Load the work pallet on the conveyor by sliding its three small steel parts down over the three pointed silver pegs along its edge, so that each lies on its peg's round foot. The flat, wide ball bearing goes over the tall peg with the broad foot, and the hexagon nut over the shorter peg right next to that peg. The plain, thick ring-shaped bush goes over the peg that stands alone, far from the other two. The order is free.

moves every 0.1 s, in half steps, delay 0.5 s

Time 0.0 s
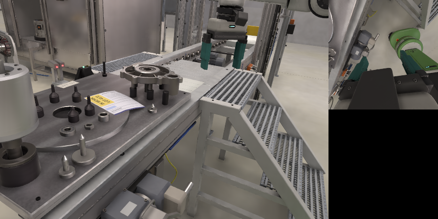C525 R542543421500600500596500528094e549487503

hold
R500504500
R500514500e500514500
R500528500e500530500
R502542500e500542500
R500546500e500542500
R500546500e500542500
R500538500e502538500
R500540500e502540500
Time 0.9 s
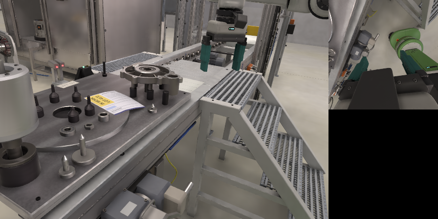C525 R542546421500600500596500528094e549490503

R500544500e500546500
R500540500e500542500
R500532498e500534500
R500538500e500538500
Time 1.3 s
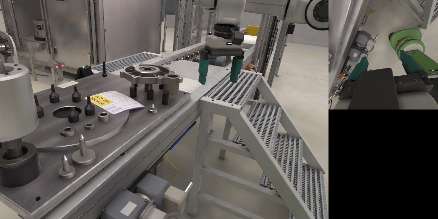C525 R542555421500600500596500528094e549497503

R500538500e500538500
R502534500e500534500
R502530498e500530500
R500526500e502532498
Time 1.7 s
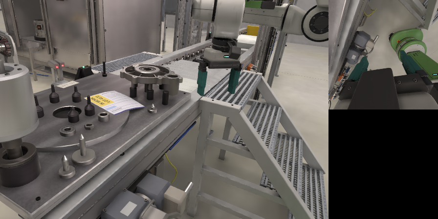C525 R542563421500600500596500528094e549506503

R500516500e500526500
R500504500e500510500
hold
hold
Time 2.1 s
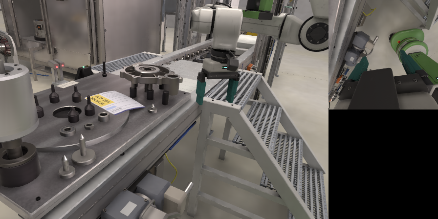C525 R542571421500600500596500528094e549514503

hold
hold
R475502505504488502462e496516496
R447506510507476507500
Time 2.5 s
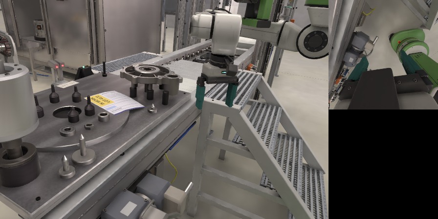C525 R542574421500600500596500528094e549518503

R420510515507472507500e495520493
R401510517507472509500e493524491
R391514518507472509500
R500500500500500500500
hold
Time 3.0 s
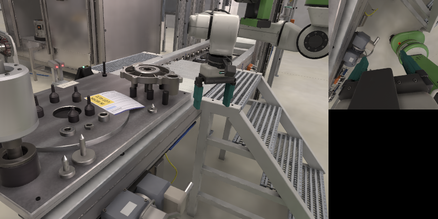C525 R537575422498600502593501536094e548520502

hold
hold
hold
hold
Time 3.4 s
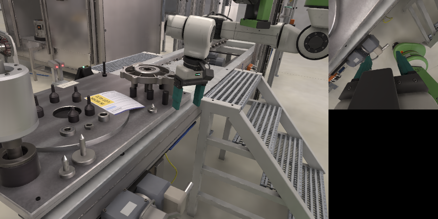C525 R520577425493600506586503550066e547523500

Re500514500
Re499542494
Re499558492
Re499562488
Re500566482
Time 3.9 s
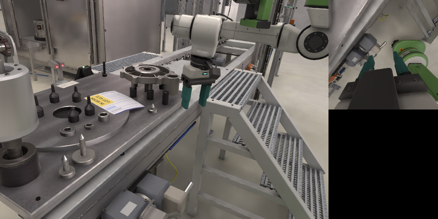C525 R526576424495600504589502546056e548523501

Re502564482
Re502542486
hold
hold
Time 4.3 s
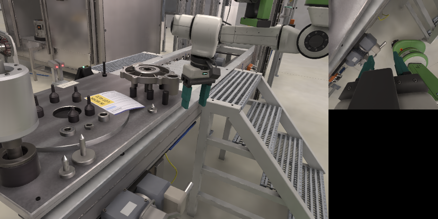C525 R526576424495600504589502546056e548530500

R498500500502498500500
R477502503504488502500e496476502
R451504508505478507500e495452509
R424508513505472507500e494426513
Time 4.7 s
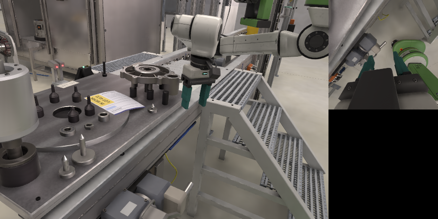C525 R526576424495600504589502546056e548542497

R407510517505472507500e492428501
R397510518507472509500e493458495
R395512516507472509500e490496483
R395512516507472509500e490510481
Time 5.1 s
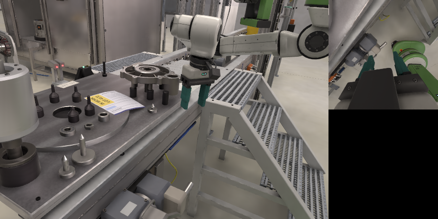C525 R523576424493600506586503551056e547538498

R395512516505470509500e489510477
R395510518507470509500e489516475
R395510516507472509500e488522468
R398514514507472509500e484512462
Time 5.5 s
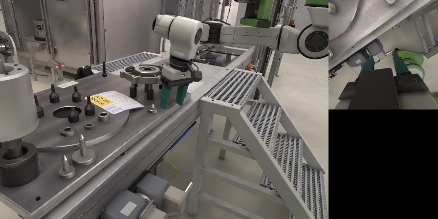C525 R503578428487599509573504568056e545528496

R396514514507472509500e485510458
R395514516507470509500e483506454
R402516515507470509500e483502452
R422514513507472509500
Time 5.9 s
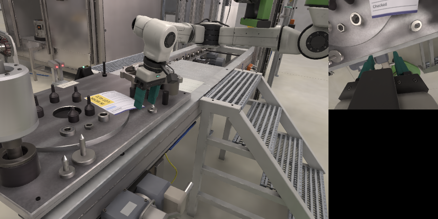C525 R481581432480597510557504582056e542532490

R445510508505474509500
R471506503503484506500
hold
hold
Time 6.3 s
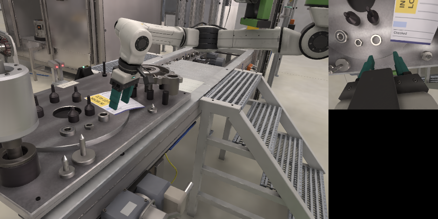C525 R459584435473596510538502592056e539532480

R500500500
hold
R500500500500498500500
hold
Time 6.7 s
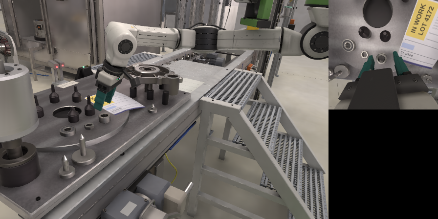C525 R449586437467594509524500597056e538532477

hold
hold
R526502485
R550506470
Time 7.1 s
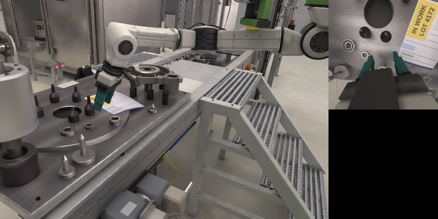C525 R449586436467594509524500597056e538532477

R556514466
R548522471
R530538483
R513548495500500500487
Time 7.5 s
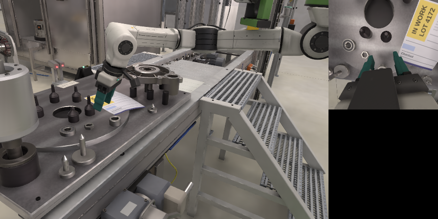C525 R451586435467594508524500597056e538533478

R502540500
R500520500
hold
hold
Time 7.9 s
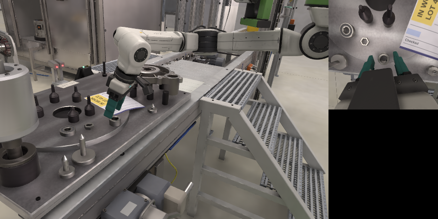C525 R460591430466594508523500597056e540536482

R500500498500500500483
hold
R500500500
hold
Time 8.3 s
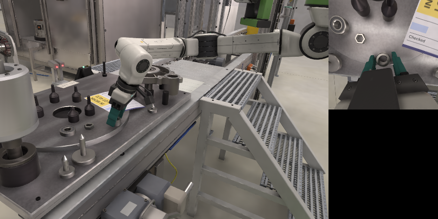C525 R461597430466594508523500597043e540539482

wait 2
R504476504
R511454511e502484516
R529444531e515484546
R550452556
R562470574
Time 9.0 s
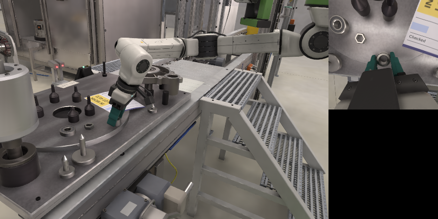C525 R461597429466594508523500597039e540539482

R568488576
R571500579
R571502581e563516582
R571502581
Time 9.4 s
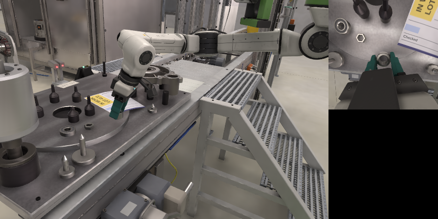C525 R463590433466594508523500597039e541537486

R570502577
R555502561
R538502541
R520500520
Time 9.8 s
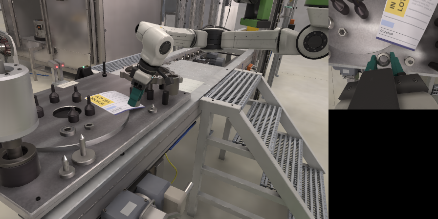C525 R479586451466594508523500597039e555537510

hold
hold
hold
hold
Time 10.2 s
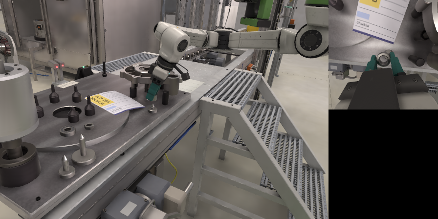C525 R492586465466594508523500597039e568538522

R494514503
R485532504
R488540503
R496534500e502524496
R500528500e502522496
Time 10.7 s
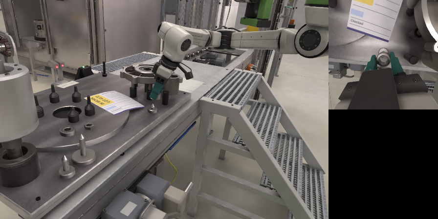C525 R494586467466594508524500597039e568538523

R500524500
R500516500
R502508500
R502502500
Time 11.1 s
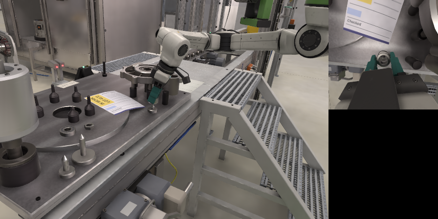C525 R491593467467594508523500597039e568542522

R500500500
hold
hold
R500502500500500500515
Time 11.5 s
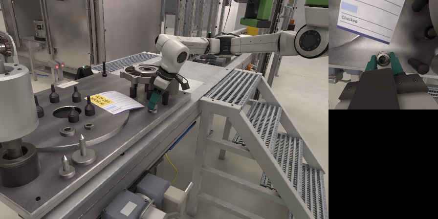C525 R491598467466594508523500597039e569545521

hold
hold
hold
hold
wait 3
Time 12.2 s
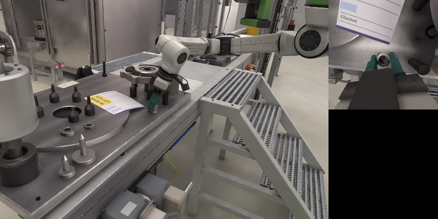C525 R491598467466594508523500597039e569545521

R500474500
R496448496
R474434477502500504500
R451438456501500508509
R430458440503500510500e440480445
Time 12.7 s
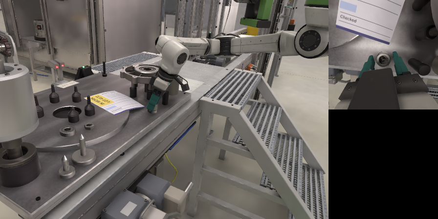C525 R491598467466594508523500597054e569545521

R421484431503500510500
R416498426503500510500
R416500426503500512500
R416500424503500512500
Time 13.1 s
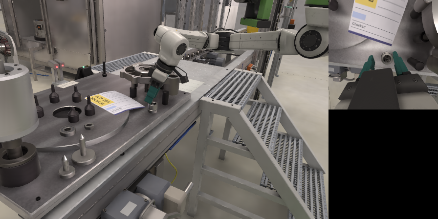C525 R486586463464593509523500597054e563537518

R416500426503500512500e450496412
R416500426503498512500e456500408
R416500426503498512500e461498403
R416500426503500512500
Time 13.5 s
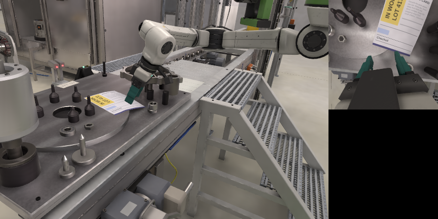C525 R471584450458590510524500597063e553536507

R416500426502500514500
R414498426502498514500e478498379
R416498428502498514500e485504365
R436502444505500513500e495504383
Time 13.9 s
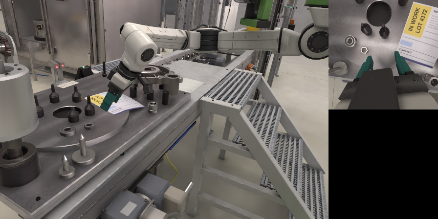C525 R453584434451586512523500597063e542535488

R456502463505500513500e502500416
R476500483e503500458
hold
R498500502
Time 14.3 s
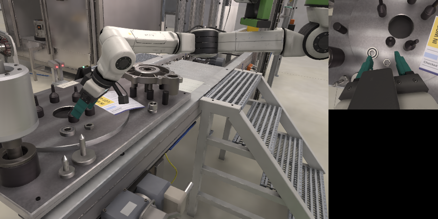C525 R433584416443581513523500597063e534533456

hold
hold
hold
R500500500
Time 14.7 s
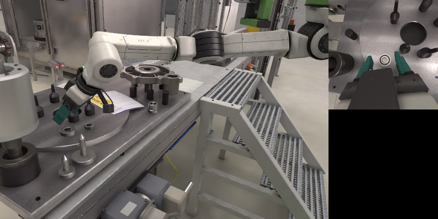C525 R427584411439578515523500597063e535533444

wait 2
R500524500
R498548500
R498554500
R498540500500500500487
R500528502
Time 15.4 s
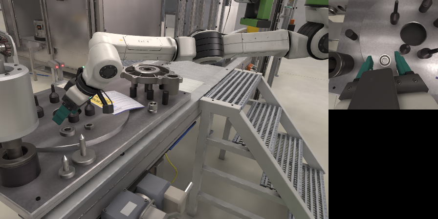C525 R426584411439578515523500597063e535533444

R500516500
hold
hold
hold
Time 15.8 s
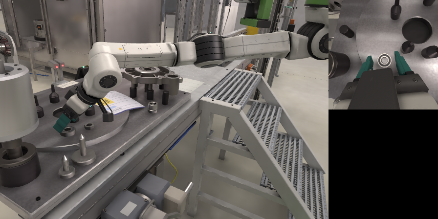C525 R426593411439578515523500597063e535536440

R502500500500500500483
hold
hold
hold
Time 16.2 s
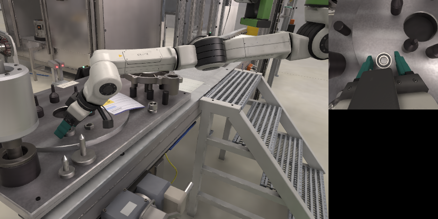C525 R426596411439578515523500597054e536537438

hold
hold
hold
hold
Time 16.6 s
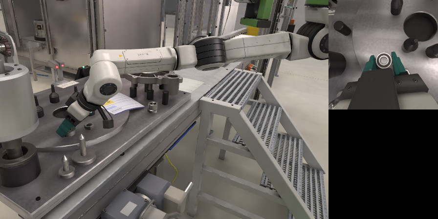C525 R426596411439578514523500597046e536537439

hold
R500474500e497482508
R504448496e494476521
R512420483500496500500e495480542
R526412469500494500500e495492542
R542426450500494500500e498496532
R558454430500496500500e502504516
R568482417500496500500
R570496417500494500500
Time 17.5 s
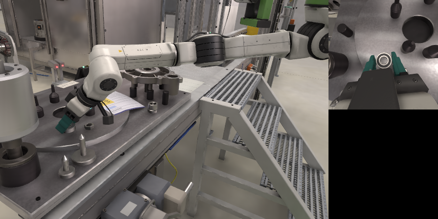C525 R427589410439578514522500597046e535534444

R558502434500494500500
R540502454500494500500
R519500474
R507500491
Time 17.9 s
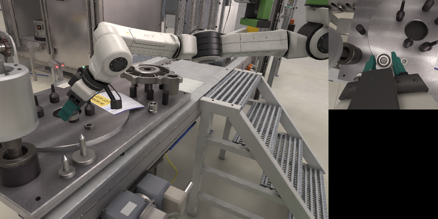C525 R435577401438578512519500598046e534534448

R502500498
hold
hold
hold
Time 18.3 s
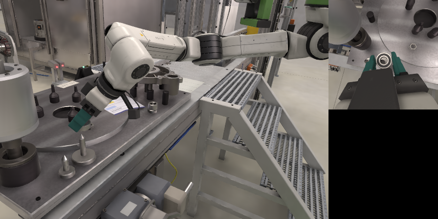C525 R447577386437577509514500599046e535536447

hold
R494508499
R490518497
R492526497
R498532498
R500542502
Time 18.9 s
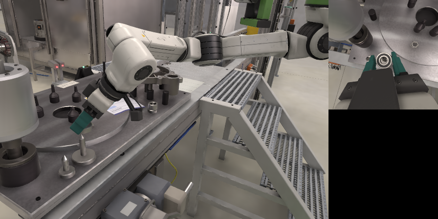C525 R448577386437577509514500599046e535536447

R502546500e502514498
R500548500e502512496
R500548500
R502542502
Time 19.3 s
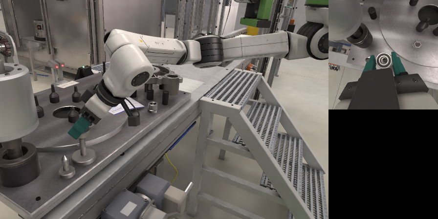C525 R446582385437577509514500599046e535538445

R502528500
R500516500
R500510500
hold
